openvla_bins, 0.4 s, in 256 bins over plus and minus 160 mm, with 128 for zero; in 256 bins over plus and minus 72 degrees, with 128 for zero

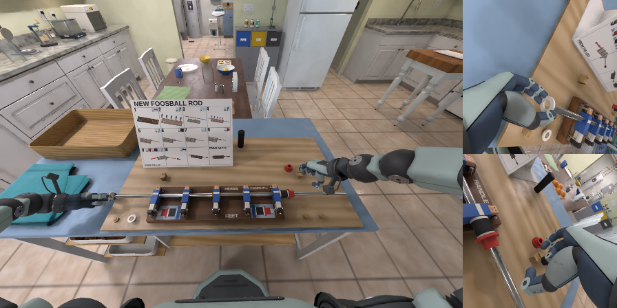R 282 93 566, 0 68 73, -37 -68 64, 24, tips 14 14 91, 14 65 92, 5 36 62, -8 34 55. L -455 159 576, 100 -6 4, 2 -28 -96, 22, tips 13 -22 104, 20 -57 105, 6 -56 104, -9 -36 47. Base. Camera 1413, 0 -68 -73

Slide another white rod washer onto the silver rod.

128 128 128 128 128 128 77 128 128 128 128 128 128 128 128 128 128 128 128 140 129 127 128 127 129 21 128 128 128 128 128 128 128 128 128 128 128 128 128 128 128
